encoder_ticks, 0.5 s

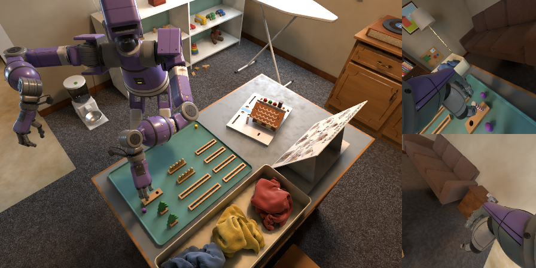R joints 140 86 -105 127 -119 79 -112, 458 -367 1002, 0 0 -100, 90 -43 0, 34, tips 15 22 125, 24 71 126, 6 71 125, -10 40 66. L joints 90 16 -53 79 20 -94 62, 659 92 917, 2 1 -100, -93 -37 -2, 27, tips 15 -26 124, 24 -68 125, 7 -67 125, -10 -41 66. Torso joints 398. Base. Camera 1143 317 1816, -65 1 -76, 1 100 -1
3645,3027,855,3490,697,2952,773,34,15,22,125,24,71,126,6,71,125,-10,40,66,3074,2228,1449,2950,2274,984,2757,27,15,-26,124,24,-68,125,7,-67,125,-10,-41,66,398,0,0,2048

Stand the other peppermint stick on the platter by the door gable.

3644,3027,853,3490,696,2950,774,34,15,22,125,24,71,126,6,71,125,-10,40,66,3072,2233,1439,2950,2278,995,2765,27,15,-26,124,24,-67,125,7,-68,125,-10,-41,66,399,0,0,2048
